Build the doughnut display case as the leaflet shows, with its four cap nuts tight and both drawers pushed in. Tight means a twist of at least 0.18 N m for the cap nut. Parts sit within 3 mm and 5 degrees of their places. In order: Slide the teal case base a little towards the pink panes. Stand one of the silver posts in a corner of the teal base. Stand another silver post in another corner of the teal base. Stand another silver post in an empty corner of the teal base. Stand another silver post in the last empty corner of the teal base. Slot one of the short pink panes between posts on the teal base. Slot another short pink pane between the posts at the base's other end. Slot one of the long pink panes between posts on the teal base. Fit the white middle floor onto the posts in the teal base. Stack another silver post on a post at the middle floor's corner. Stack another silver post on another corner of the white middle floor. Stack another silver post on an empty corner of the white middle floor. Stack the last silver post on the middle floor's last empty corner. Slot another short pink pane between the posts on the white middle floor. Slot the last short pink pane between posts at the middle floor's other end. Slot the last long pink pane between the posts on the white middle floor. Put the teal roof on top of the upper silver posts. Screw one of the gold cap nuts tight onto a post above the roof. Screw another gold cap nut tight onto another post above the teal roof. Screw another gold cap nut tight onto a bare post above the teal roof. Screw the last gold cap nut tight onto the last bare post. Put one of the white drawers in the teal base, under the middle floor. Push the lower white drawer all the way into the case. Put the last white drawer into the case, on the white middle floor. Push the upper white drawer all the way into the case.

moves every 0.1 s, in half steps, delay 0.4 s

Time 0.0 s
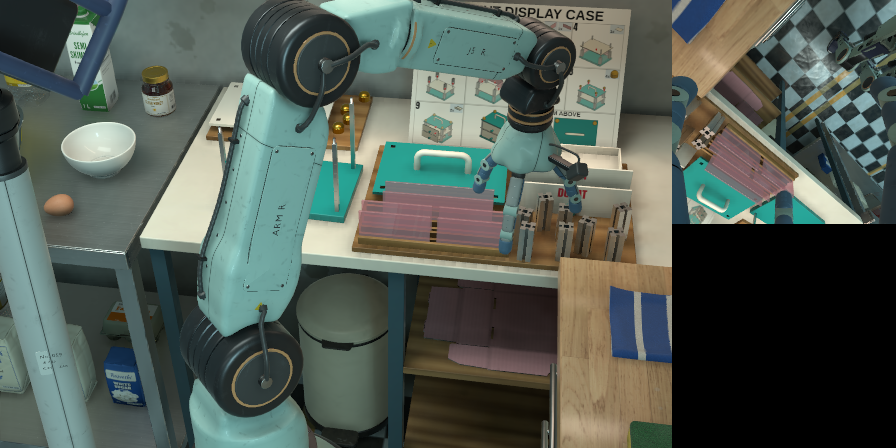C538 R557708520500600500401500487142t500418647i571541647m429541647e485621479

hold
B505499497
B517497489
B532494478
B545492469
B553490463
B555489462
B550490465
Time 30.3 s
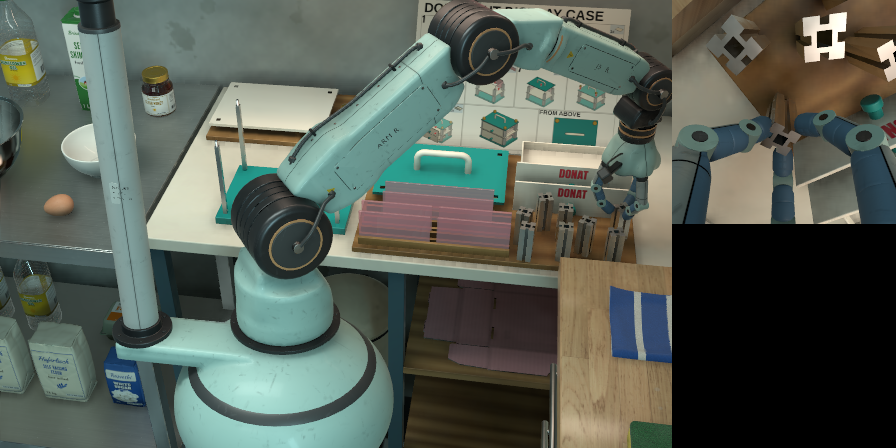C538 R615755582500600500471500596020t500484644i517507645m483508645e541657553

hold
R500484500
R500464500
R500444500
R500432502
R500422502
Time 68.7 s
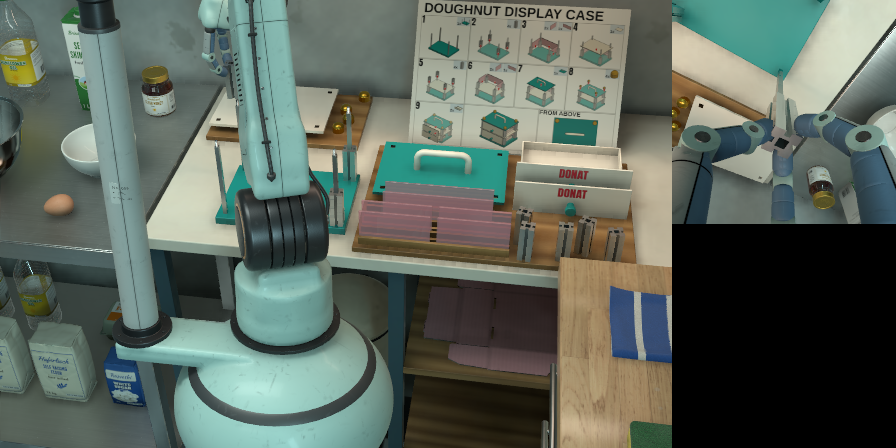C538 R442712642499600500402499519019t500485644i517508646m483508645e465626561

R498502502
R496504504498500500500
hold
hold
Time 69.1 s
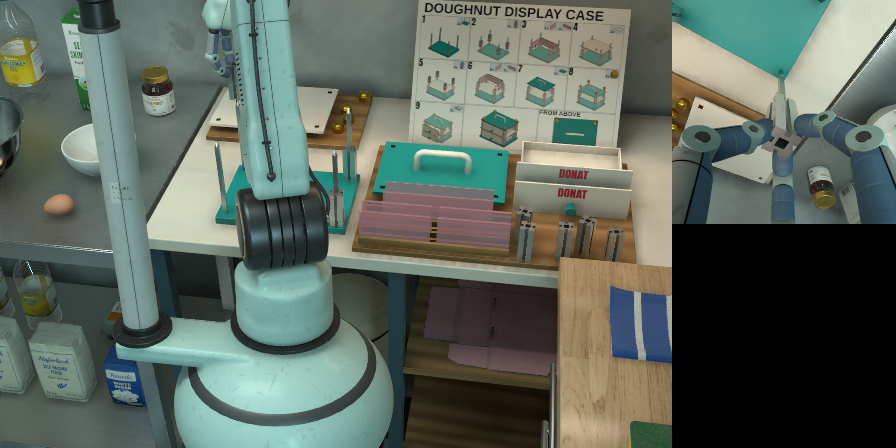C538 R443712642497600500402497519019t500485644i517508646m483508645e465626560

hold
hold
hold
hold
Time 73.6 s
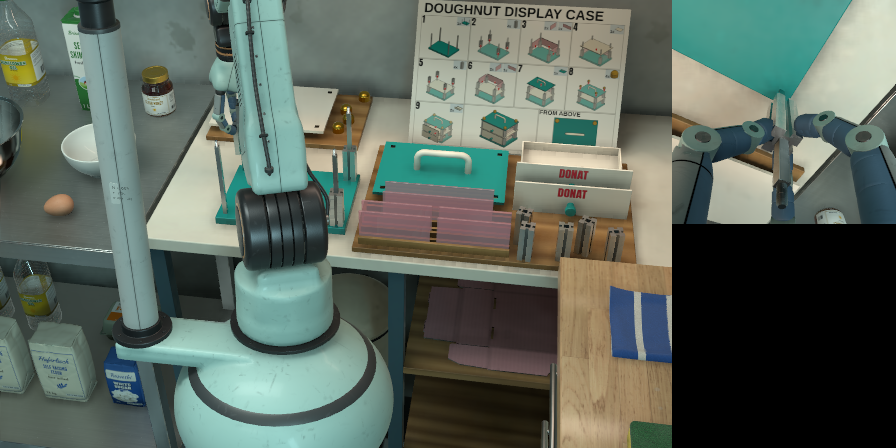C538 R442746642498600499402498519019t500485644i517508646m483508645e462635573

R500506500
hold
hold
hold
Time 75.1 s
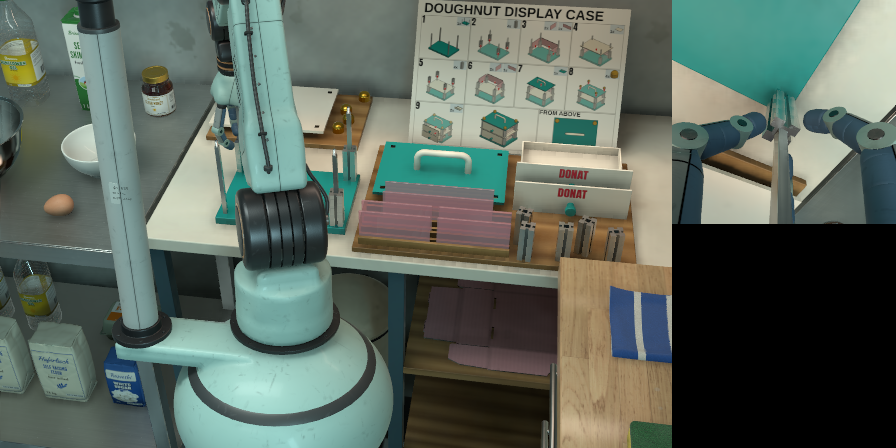C538 R442751642498600499402498519043t500470646i526514646m474515646e462637575

R500460500
R500438500
R500420500
R500412500
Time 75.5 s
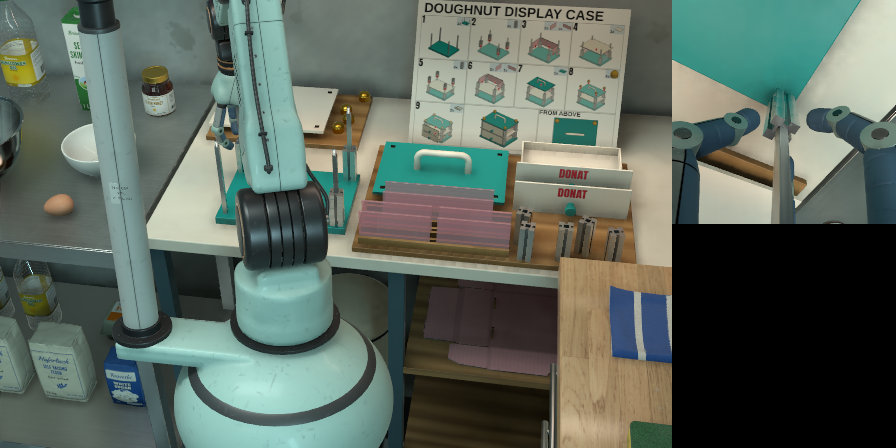C538 R442749642498600499402498519044t500470647i526515646m474515646e462636574

R502416498
R510430493500506500500
R519446491500514500500
R533468484498526500500
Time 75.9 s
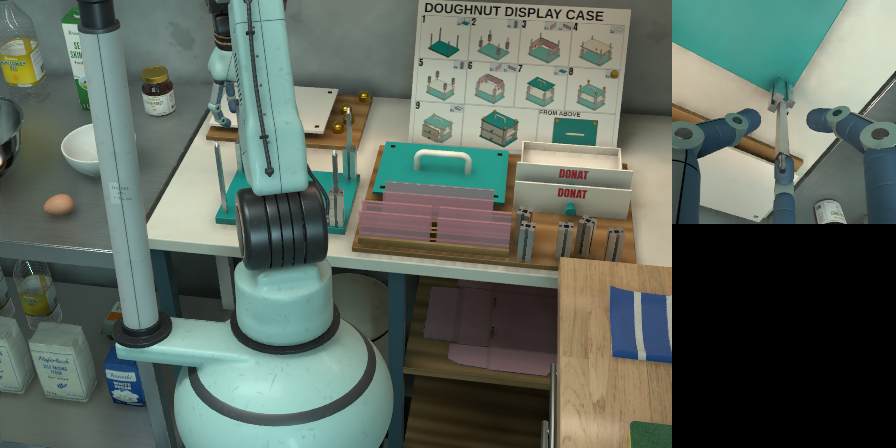C538 R442733642498600500402498519044t500470647i526515646m474515646e463631568

R543484479498534500500
R547494477500536500500
R548496475500536498500
R548498475500536498500
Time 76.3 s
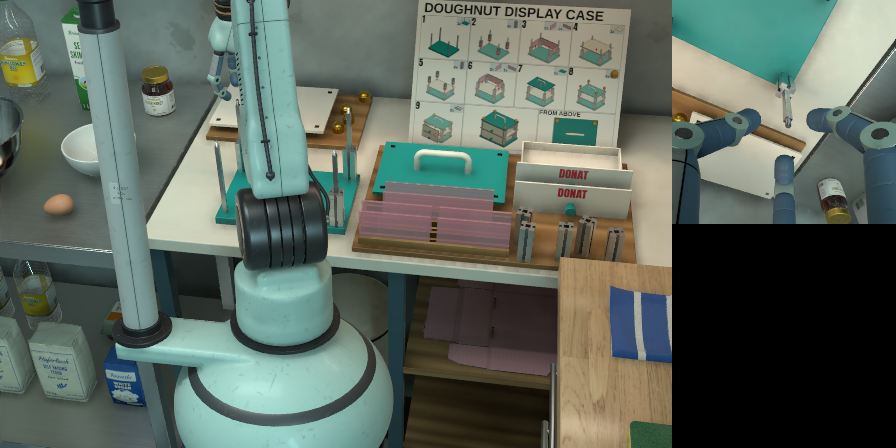C538 R447721640498600500404498529044t500470647i526515646m474515646e466627561

R548498475498536500500
R550498475498536500500
R551498477500536498500
R548498475500538498500
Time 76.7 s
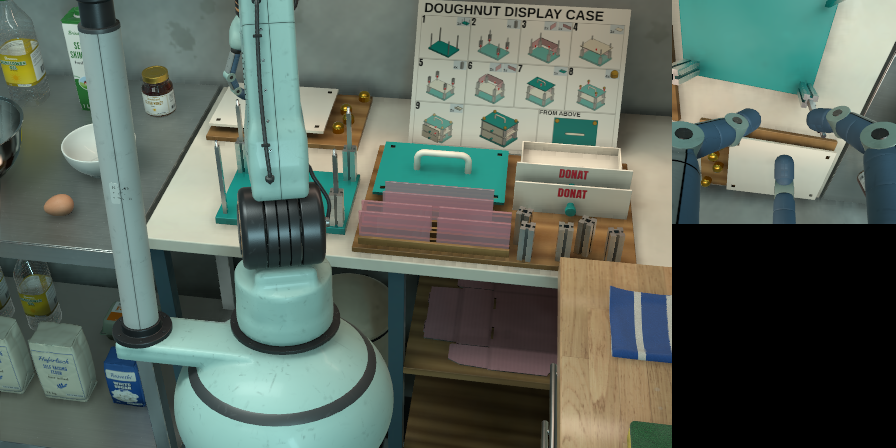C538 R457720634498600501416498554044t500470647i526515646m474515646e470623555

R548496475500536498500
R550496475500536498500
R550498475498536500500
R550498475498536500500
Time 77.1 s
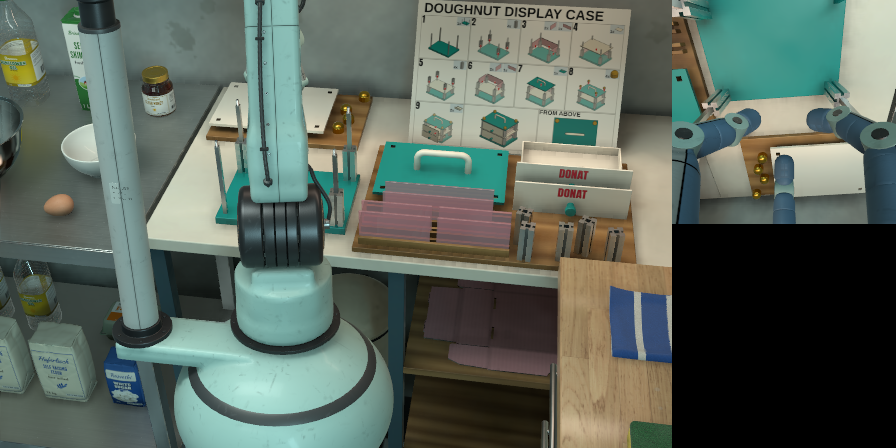C538 R468720629498600501434498575044t500470647i526515646m474515646e473621550

R548498475500536498500
R549496477500536498500
R548498475498536498500
R548498475498536498500
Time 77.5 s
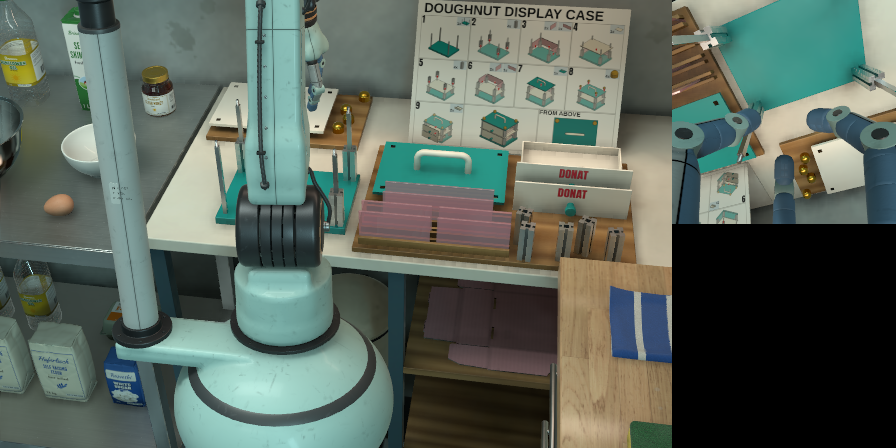C538 R479719623499600500456499590044t500470647i526515646m474515646e475619545

R548498475500538500500
R548500475500536500500
R553502476500536498500
R555506478500536498500
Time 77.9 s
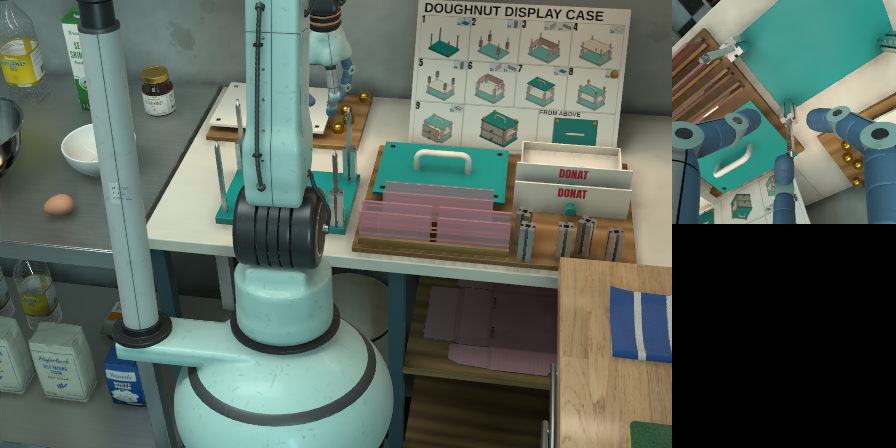C538 R489719618500600500483500598044t500470647i526515646m474515646e476618541

R557508476498536498500
R559510476498536500500
R559510476500536500500t500501500
R559512476500536498500
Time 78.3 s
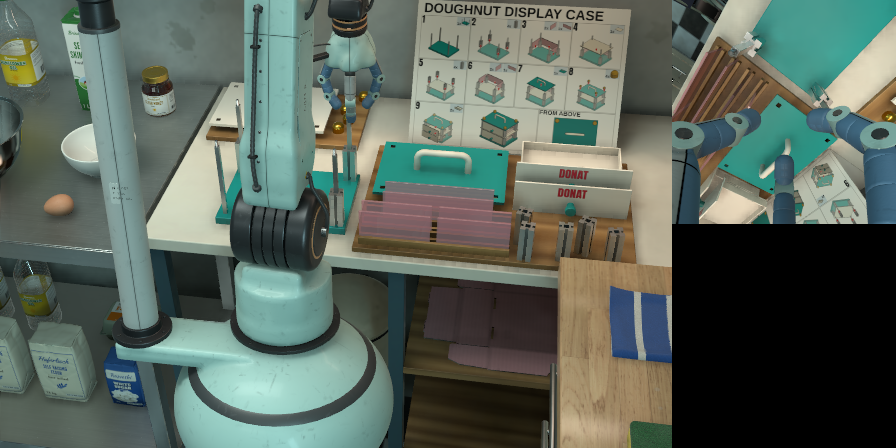C538 R501719613500600501510499599044t500470647i526515646m474515646e477618538

R560512474500536498500
R558512474500536498500
R559514476500538498500
R559514476500536498500
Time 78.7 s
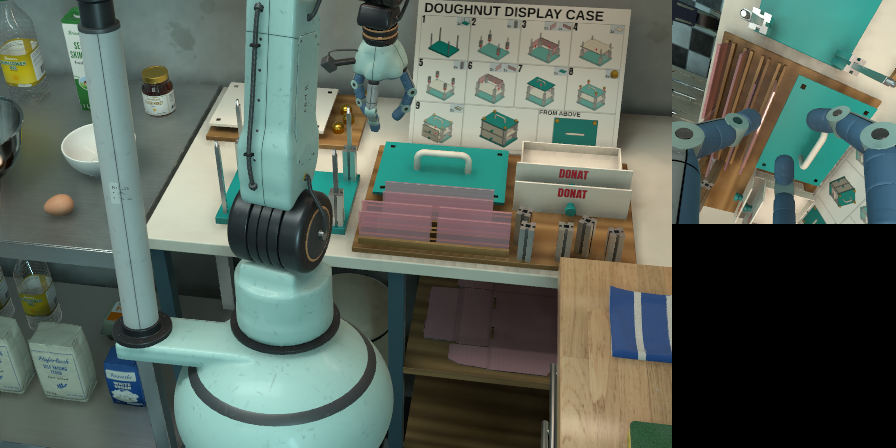C538 R513722608500600500537500593043t500471647i526515646m474515646e479618539

R561512476500536500500
R559512476500536500500i499500500m501499500
R559512476498536498500
R559512476498536498500
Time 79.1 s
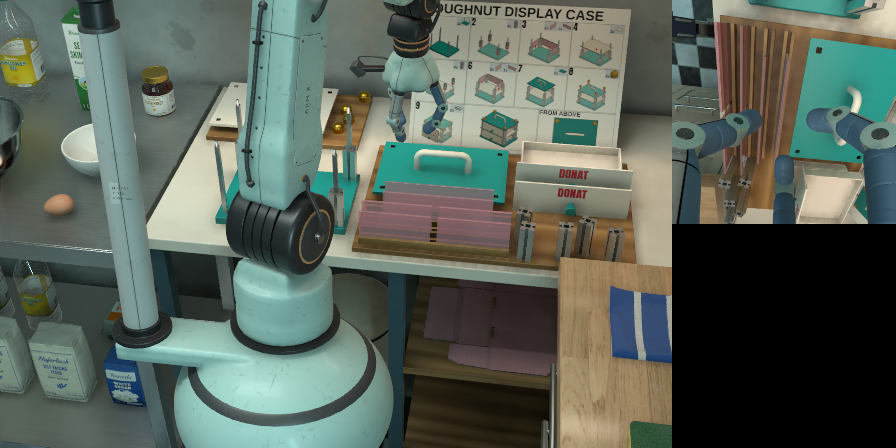C538 R526724602500600501561499579043t500471647i526515646m474515646e482619540

R558514474500536498500
R558512474500538498500
R559512476500538500500t500501500
R561512476500536500500
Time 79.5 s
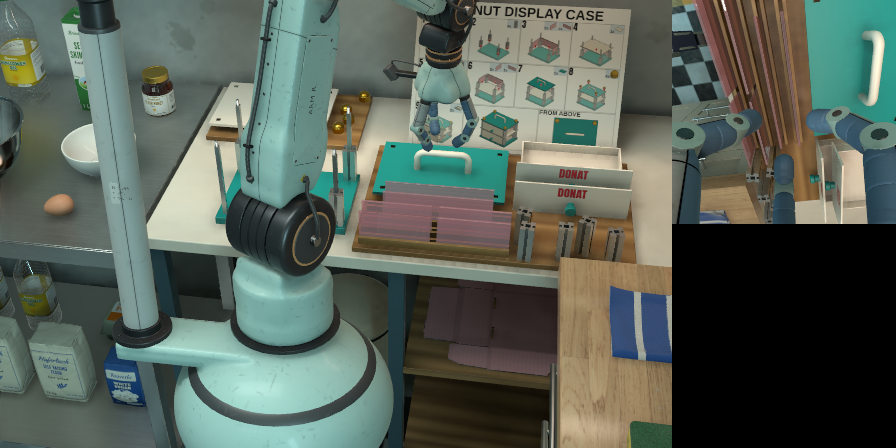C538 R539727597500600500580500560042t500471647i525515646m475515646e488620543

R561514476500536498500
R559514476500536498500
R558514474500536498500t500499500
R558512474500536498500
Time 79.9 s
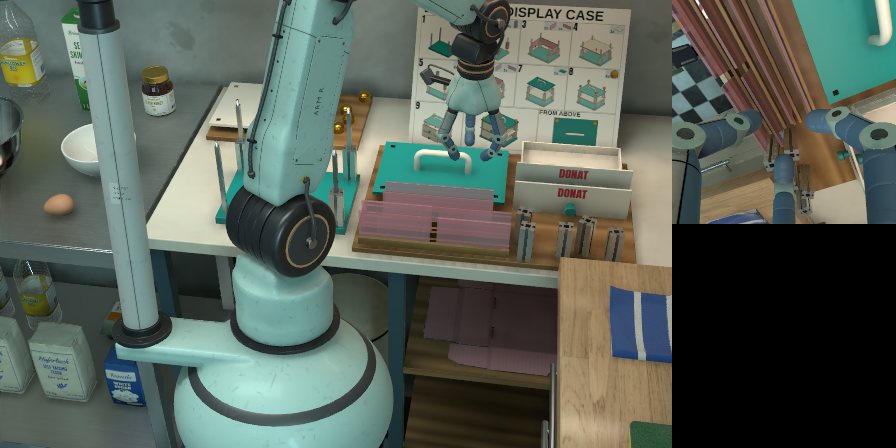C538 R552730591499600500593501536041t500472646i525515646m475514646e494622545

R559510476500536500500t500501500
R561512476500536500500t500501500
R561512476500536498500
R559512476500536498500
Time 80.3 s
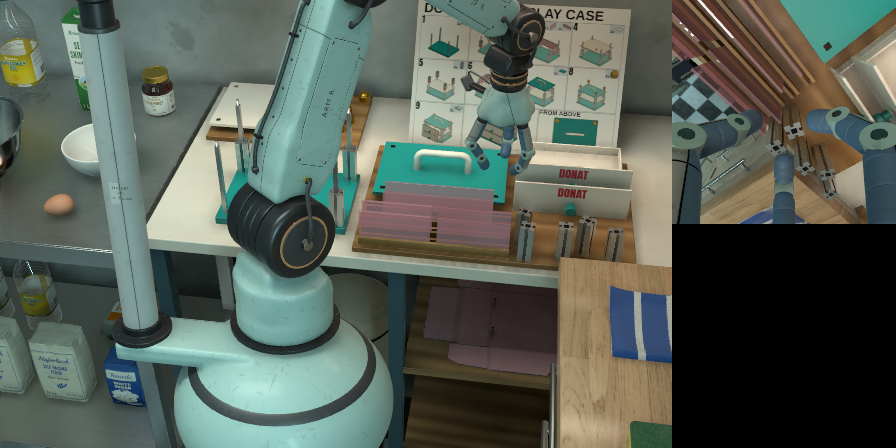C538 R565733586500600500600500509042t500471647i525515646m475514646e502625546

R559514476500536500500
R558514474498536500500
R560514474498536498500
R559514476500536498500t500504499i496497499m504498499
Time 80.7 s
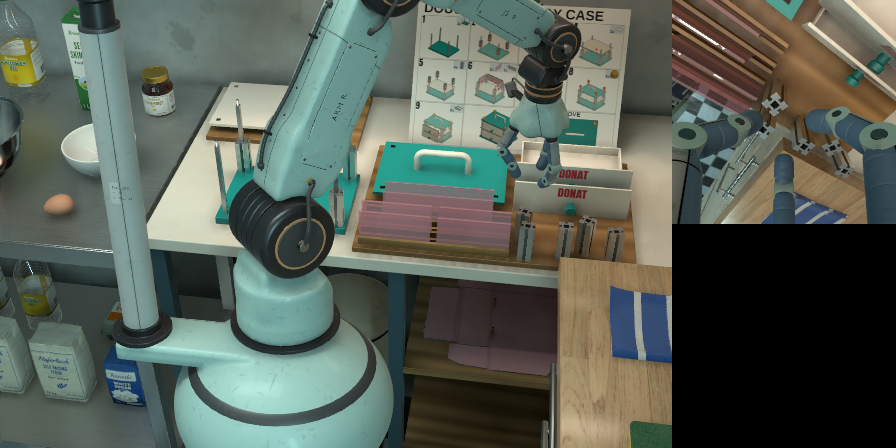C538 R578735581500600500598500481041t500472646i525515646m475514646e510629547

R557516478500536498500t500501500i501500500m499500500
R549528481500530498500t500499501i500500501m500500501
R537544486500522498500t500498501
R519556491500512500500
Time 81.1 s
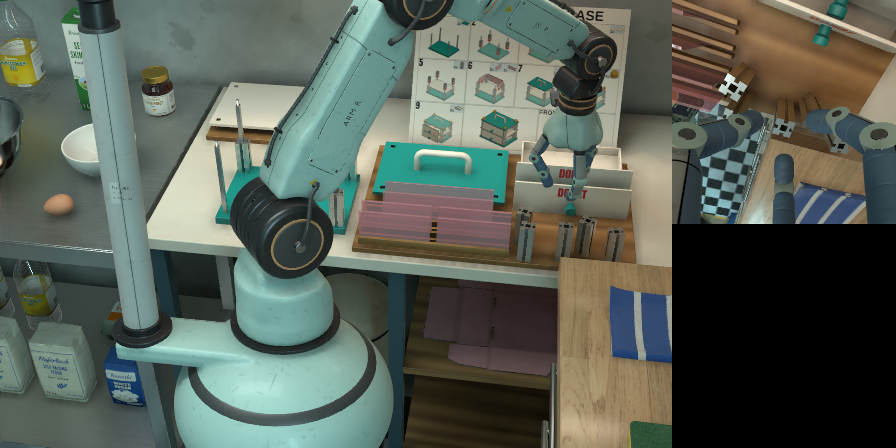C538 R591738575500600500590500456039t500473646i524514646m476514646e520634547

R508560495
R502550500
R500536500500500498500
R500518500
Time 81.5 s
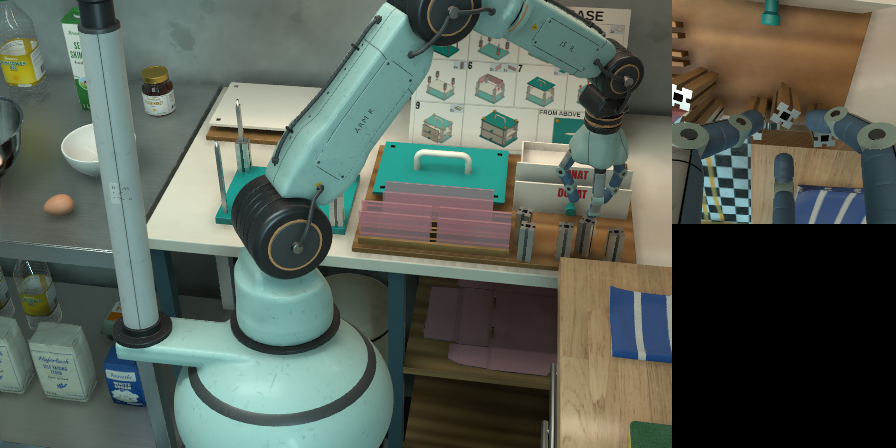C538 R599747572500600499581500441040t500472647i525514647m475514647e528641548

R500506500
hold
Rt500507500i494497500m506497500
Rt500513500i489494500m511494500
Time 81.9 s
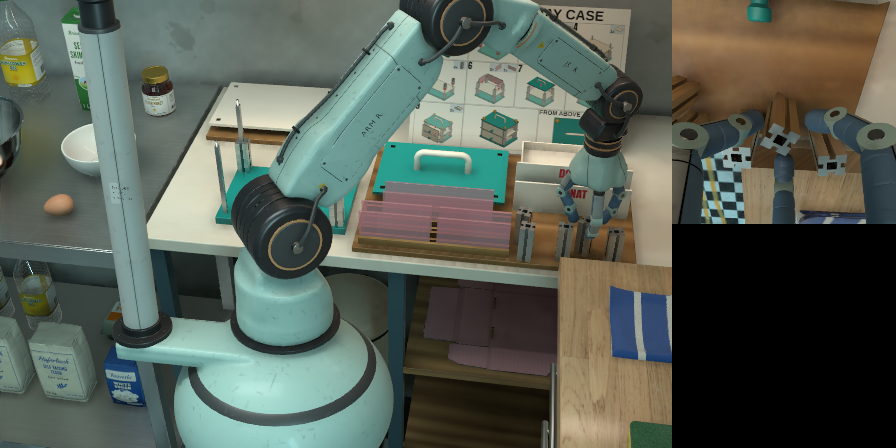C538 R599755572500600499580500440040t500472647i525514647m476514647e531644549

Ri489494500m511494500
Rt500504498i494496497m506496497
Rt500509494i486492491m514492491
R500500500t500516490i478488485m522487485
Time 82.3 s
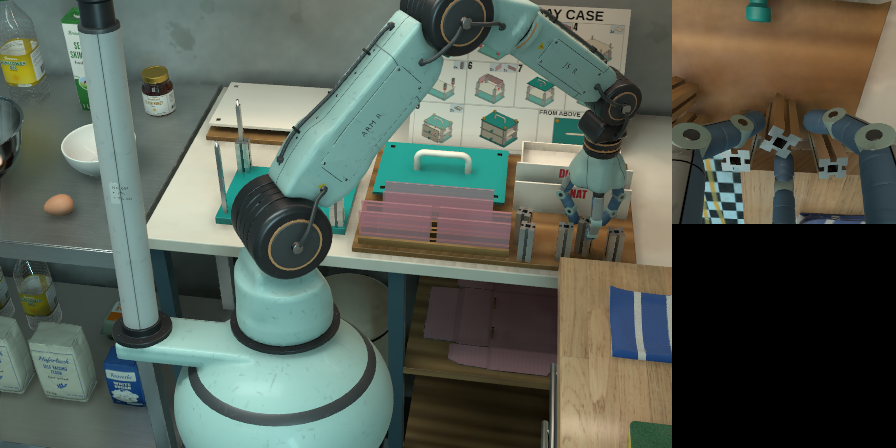C538 R599755572500600499580499441029t500479647i520512647m480512647e531644549

Rt500517491i478489486m523488486
Rt500512494i481493490m520490489
Rt500509496i481495491m520491489
Rt500509495i481494490
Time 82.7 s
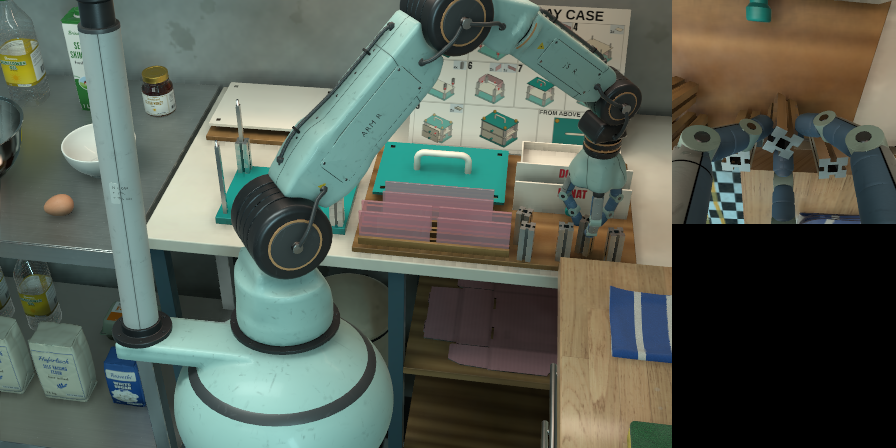C538 R599755572500600499580499441020t500484645i517507645m483509646e531644549

Ri480494489m521491488
hold
Rt500510495i479494489m522491488
R500496500t500511495i478494488m523491487
